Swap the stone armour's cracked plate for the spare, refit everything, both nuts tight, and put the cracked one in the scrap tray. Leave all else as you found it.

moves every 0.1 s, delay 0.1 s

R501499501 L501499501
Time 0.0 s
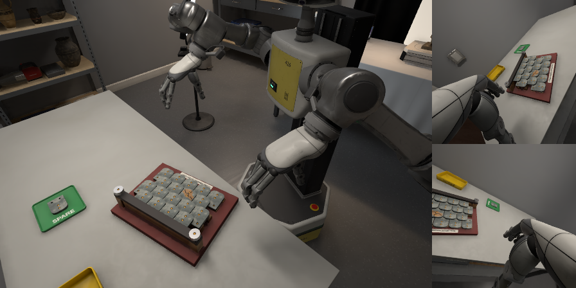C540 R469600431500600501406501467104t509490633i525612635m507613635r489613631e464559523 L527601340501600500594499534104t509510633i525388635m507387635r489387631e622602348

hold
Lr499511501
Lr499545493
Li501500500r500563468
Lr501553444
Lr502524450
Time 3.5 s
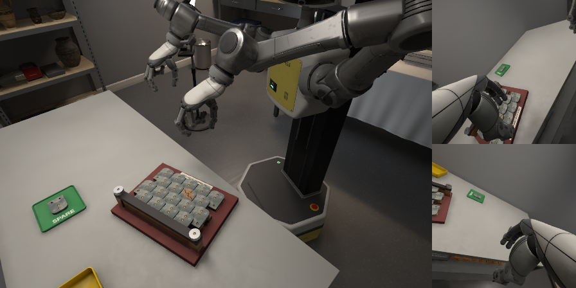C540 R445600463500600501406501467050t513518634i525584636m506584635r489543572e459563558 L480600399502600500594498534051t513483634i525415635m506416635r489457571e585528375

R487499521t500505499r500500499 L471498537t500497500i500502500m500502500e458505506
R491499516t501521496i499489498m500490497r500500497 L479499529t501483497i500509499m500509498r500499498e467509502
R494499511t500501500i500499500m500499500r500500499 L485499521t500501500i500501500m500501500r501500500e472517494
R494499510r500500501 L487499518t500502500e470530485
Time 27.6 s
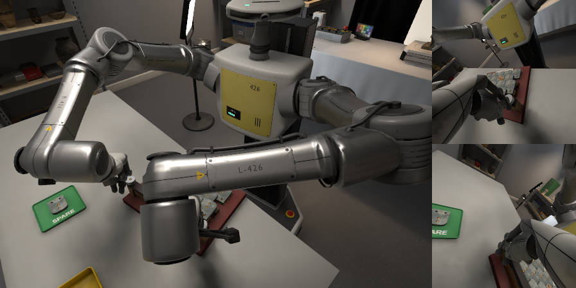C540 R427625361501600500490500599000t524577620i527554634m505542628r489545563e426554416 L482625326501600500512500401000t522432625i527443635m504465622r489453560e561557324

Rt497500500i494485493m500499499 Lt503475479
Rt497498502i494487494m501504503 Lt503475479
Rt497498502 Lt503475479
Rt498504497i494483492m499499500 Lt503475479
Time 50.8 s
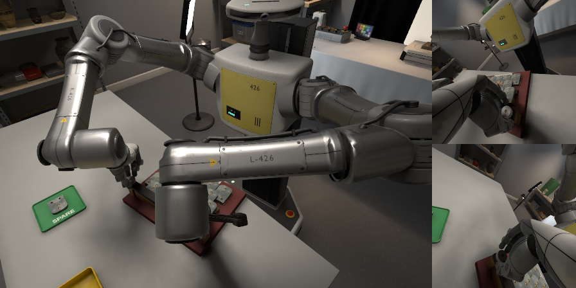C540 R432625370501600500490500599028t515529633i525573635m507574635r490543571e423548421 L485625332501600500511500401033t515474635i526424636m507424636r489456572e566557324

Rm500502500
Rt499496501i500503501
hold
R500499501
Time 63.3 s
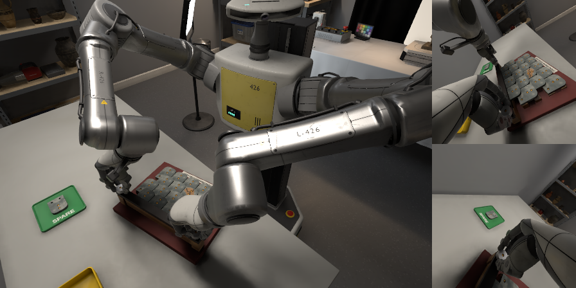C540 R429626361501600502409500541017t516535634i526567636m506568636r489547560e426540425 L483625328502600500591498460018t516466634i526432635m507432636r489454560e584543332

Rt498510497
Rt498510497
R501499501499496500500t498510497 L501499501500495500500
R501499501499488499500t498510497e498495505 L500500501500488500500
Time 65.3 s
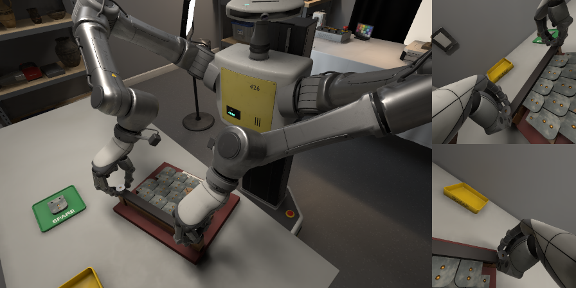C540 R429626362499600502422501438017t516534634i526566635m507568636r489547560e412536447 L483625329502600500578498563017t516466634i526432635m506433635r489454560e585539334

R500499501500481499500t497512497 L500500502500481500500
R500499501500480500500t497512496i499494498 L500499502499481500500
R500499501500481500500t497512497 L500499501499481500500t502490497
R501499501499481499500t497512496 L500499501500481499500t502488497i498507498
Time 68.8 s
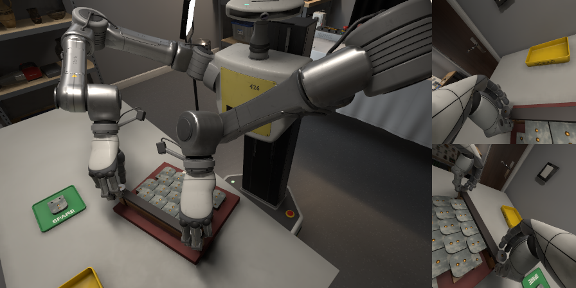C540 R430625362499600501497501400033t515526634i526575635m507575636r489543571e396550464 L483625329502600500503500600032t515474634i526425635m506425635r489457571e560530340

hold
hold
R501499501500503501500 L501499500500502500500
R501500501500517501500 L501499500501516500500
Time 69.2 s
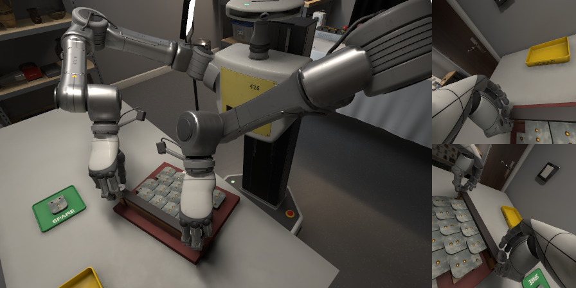C540 R430625362499600501495501400033t515526634i526575635m507575636r489543571e396550464 L483625329502600500504500600032t515474634i526425635m506425635r489457571e560530340

R502500501500532500500e521471481 L501500501501532501500
R503498500500540500500 L503500500501540501500
R503497500500542501500 L504500500501542501500e543517489
R501498500501542502500 L502499500501542501500e541516492
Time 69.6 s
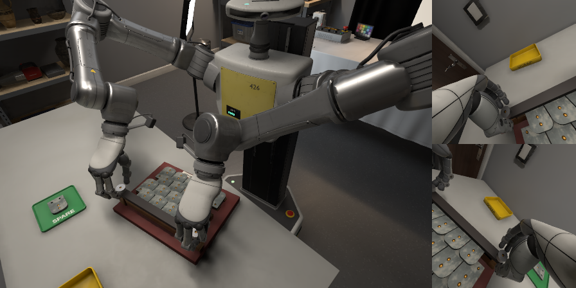C540 R430625362501600501447502415033t515526634i526575635m507575636r489543571e405539455 L483625329502600501552498586032t515474634i526425635m506425635r489457571e575536335

R500499501501542502500 L501499501500542501500e536514495
R500499500500542502500 L500499500500542501500
R500499500500542501500 L500499500501542501500e522509499
R500500500501540501500 L501499500502540501500e513506499
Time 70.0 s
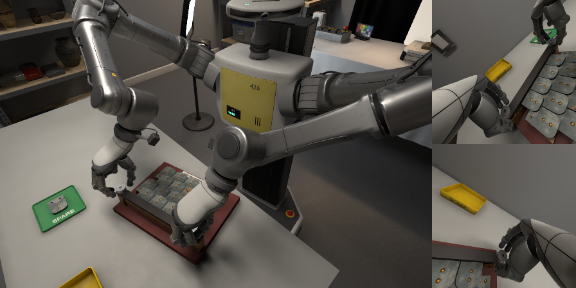C540 R429625361501600501409501459033t515526634i526575635m507575636r489543571e416534442 L483625329503600500591498542032t515474634i526425635m506425635r489457571e587540334

R500500500501537501500 L500499501501537501500e503501500
R501499501501535501500 L499498500500535501500e500509495
R500499501501535501500 L499498500500534500500e499524487
R500499501500536501500 L500499501501535500500
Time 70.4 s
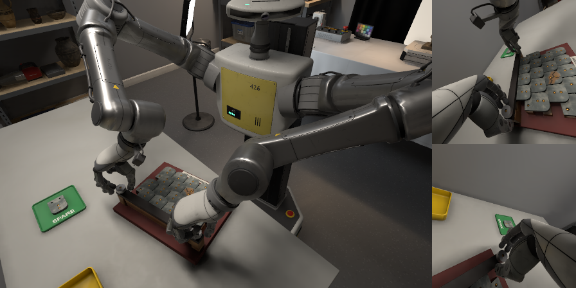C540 R429625361501600501400501510033t515526634i526575635m507575636r489543571e424536431 L483625328502600499600498492032t515474634i526425635m506425635r489457571e589544332

R501500500500538500500e514512475 L500499502501539500500
R501500501500540500500 L499498502501541500500
R500500501501541500500 L499498502501542499500
R499500502501542500500 L500499502501542499500
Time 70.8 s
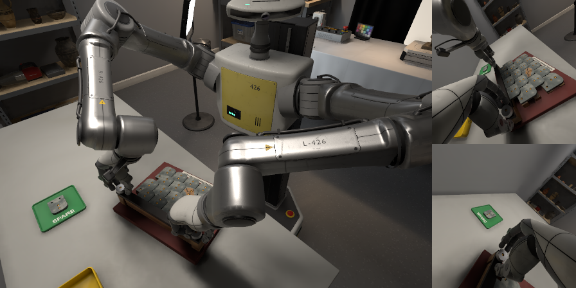C540 R429625361501600501421500562033t515526634i526575635m507575636r489543571e428541422 L483625327501600499580498440032t515474634i526425635m506425635r489457571e584556325

R499500502500541500500 L499499502501542499500e463521489
R499500502500541500500 L499500502501542499500e458517492
R500500502500541500500 L500499502500542499500e456515494
R500500501500541500500 L500499501500542498500e456514497
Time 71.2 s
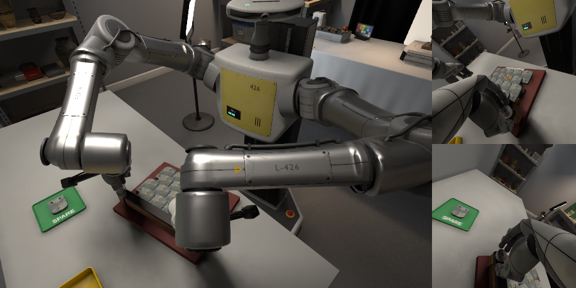C540 R428625362501600500470500595033t515526634i526575635m507575636r489543571e428549417 L482625328499600499532499405032t515474634i526425635m506425635r489457571e571563322

R499500501500541500500 L500499501500542498500e455512499
R499500502500542500500 L499500501500542498500e455511502
R499499502499542500500 L499500501499542499500e457505505
R499500503499541499500 L499499502499542499500e460502507
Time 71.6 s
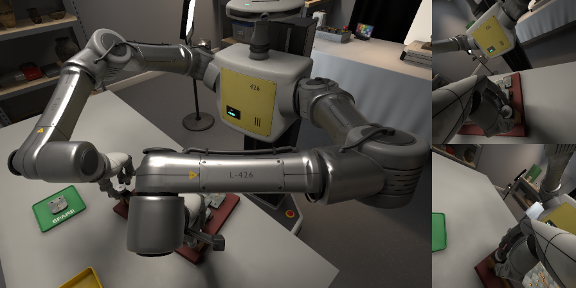C540 R428625362500600500529500596033t515526634i526575635m507575636r489543571e423556417 L482625328499600500473500404032t515474634i526425635m506425635r489457571e555566322

R499499503499541499500 L500498502499542499500e464502507
R499500503499541499500 L500499502499542498500e467495510
R499500502499542500500 L500499501498542498500e469481515
R499499502499537500500 L500498501498538499500e474474517
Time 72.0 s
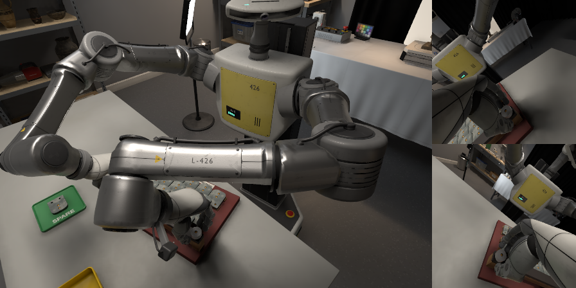C540 R428625363499600500577501563033t515526634i526575635m507575636r489543571e414557425 L481625328499600501424500436032t515474634i526425635m506425635r489457571e543563326

R500499503499522499500 L501498501498523499500e484483512
hold
R501500500
hold
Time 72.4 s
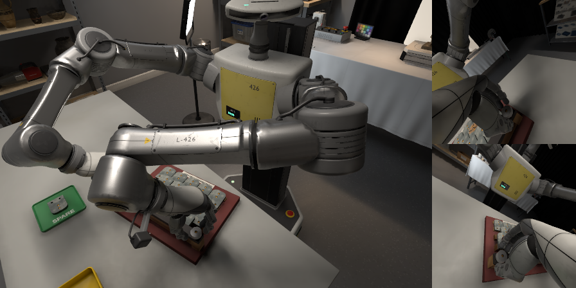C540 R428625363500600499588500547033t515526634i526575635m507575636r489543571e411557429 L481625328500600500412500452032t515474635i526425635m506425635r489457571e540558329

R501499501500500500500
Ri500499500m500499500 Lt500498500
R501499502t501503500i500496500m500495500 L501499502500500500500t501495500i500504500m500504500
R501501502t501507500i500495500m500494500 Lt501494500i500505500m500505500
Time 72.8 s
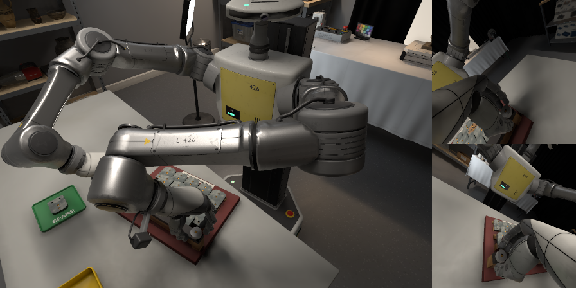C540 R428625363500600500588500547031t515527634i526574635m507574636r489543571e411557429 L481625328500600500412500452029t515472635i526426635m506426635r489457571e540558329

Rt501509501i500495500m500494500 Lt501494500i500505500
Rt500503501i500495500m500494500 Lt501495500i500505500m500505500
Rt500499500i500499500m500499500 L501499501i500501500m500505500
R501499501t500504498i499498499m500498499 Lt500497499i500502499m500500499
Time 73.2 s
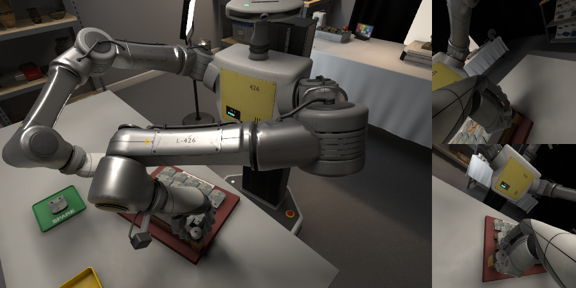C540 R429625363500600500588500547021t515531635i526569636m507568636r489543571e411557429 L482625328500600500412500452019t516467635i526430636m506432636r489457571e540558329

Rt501509497i499497499m499497498r500500497 Lt501493498i499503499m500501499r500500498
Rt501510497 Lt501492498i499504499r500500497
Rt501509498i500495499m500495498r500500497 Lt501491497m500503499r500500497
Rt500508498r500500497 Lt500492498r500500497
Rt500508498r500500497 Lt501491498i499506499m500504499r500500497
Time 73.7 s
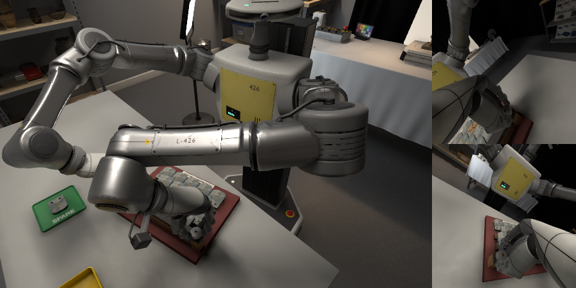C540 R428626363500600500588500547018t516533634i526568635m507567635r489543568e411557429 L481625328500600500412500452018t516466634i525431635m506432635r489457568e540558329

Rt500509498r500500497 Lt501491498m500503499r500500497
Rt500509498i499496499r500501497 Lt501491497r500499497
Rt500509498r500501497 Lt501491497r500499497
R501499501500492500500t500509498r500501497 L501499501500492500500t500491497r500499497
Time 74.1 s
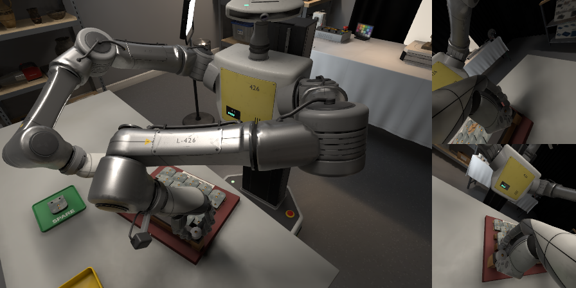C540 R428626363500600500588500547018t516533634i526568635m507567635r489544564e411557429 L482625328500600500412500452018t516466634i525431636m506432635r489456564e540558329

R501499501500480500500t500509498r500501498 L501499500500480500500t500491497
R501499501500473500500t500509498e517504478 L502499500500473500500t500490497r500499498e506500497
R502499501500471500500t500510497i499495498r500502499 L502499500500471500500t500490497e509498497
R502499501500471500500t500511497i499494498 L501499501499470500500t500489497m500503499r500498499e511499497
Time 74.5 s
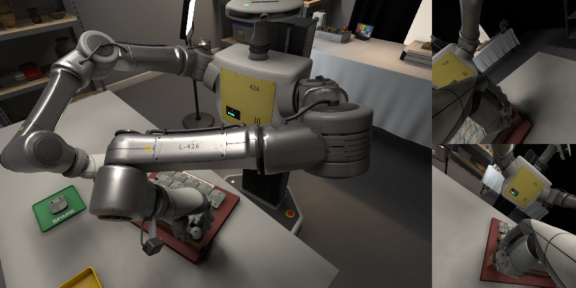C540 R428626363501600499572500570018t516533634i526568635m507567635r489545561e416557423 L482625328501600500429500430018t516466634i525432636m506433635r489455561e543557328

R501499501500471500500t501512496m499495498 L501499501499470501500t501487497i499506498e514500496
R501498501500471501500t500512496 L502499500500471501500t501487497m500504499e516499496
R502498501500471501500t500511496 L502499501500471501500t501487497i499507498e517498496
R502499501500471501500t500511497i499493498 L501499501500471500500t500487496
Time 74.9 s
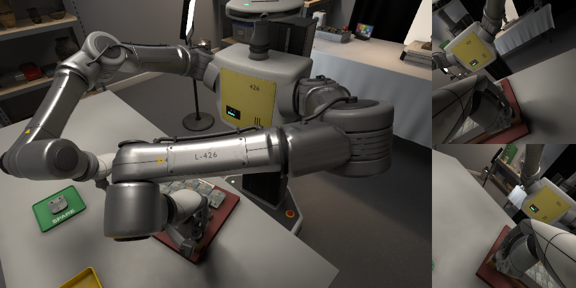C540 R428626363501600499537500593017t516534634i526568635m506567635r489547560e422556418 L482625328501600499464500407017t516466634i525432636m506433635r489453560e551555327

R501499501500471500500t500511497 L501498501500471500500t500487496e523506494
R501498500500470500500t500511497 L501499501500471501500t500487496e526508493
R501498501500470501500t500511497 L501499501500470501500t500487496e529510493
R502498501500471501500t500510497 L501499501500470501500t500487496e528506495
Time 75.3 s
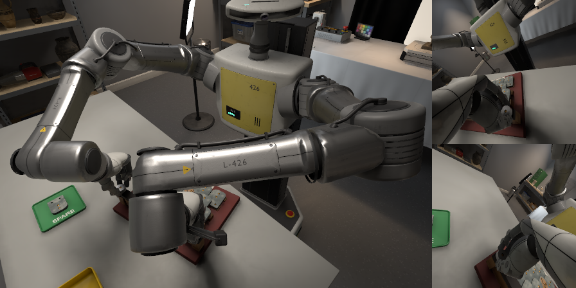C540 R428626362502600500496500600017t516534634i526568635m506567635r489547560e426552416 L482625328501600499504499400017t516466634i526432636m506433635r489453560e562557324

R502498501500471500500t500510497 L501499501499471501500t500487496
R501498501500471500500t500510497 L502499501499471500500t500487497
R501498501499471500500t499510498 L502499501500471500500t500487497
R501498502499471500500t499510498 L501499501500471501500t500487497e523489505
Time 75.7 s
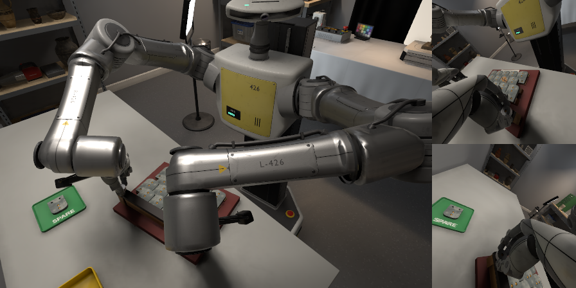C540 R428626362501600501456500590017t516534634i526568635m506567635r489547560e428547418 L483625328502600499545498411017t516465634i526431636m506433635r489453560e573555325

R501498501499471500500t499510498 L501499501499470501500t500487496
R501499501500471500500t499510497 L501498502499470501500t500488496
R501499501500471500500t499510497 L501499501499471501500t500488496
R500498501499471500500t499510497e498487511 L501499501499471500500t500488496e513480511
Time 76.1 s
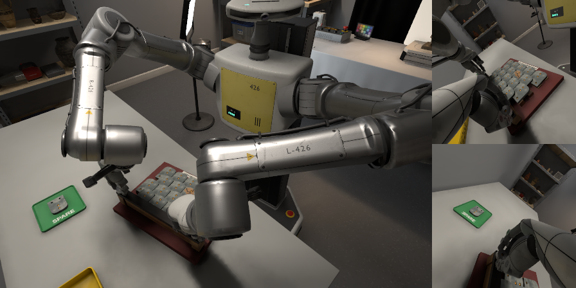C540 R429626362501600502423500564017t516534634i526569635m506567635r489547560e428542422 L483625328502600500578498437017t516465634i526431636m506433635r489453560e582549328

R500498501499471499500t499509497e496487513 L500499501499471500500t500488496e508474514
R500498501499470499500t499509497 L500499501499471500500t500488496e502469518
R501499500499471500500t499510497 L501499501499471501500t500488496e497466521
R501498501499473500500t499510497 L501499501498472501500t500488496e492465523
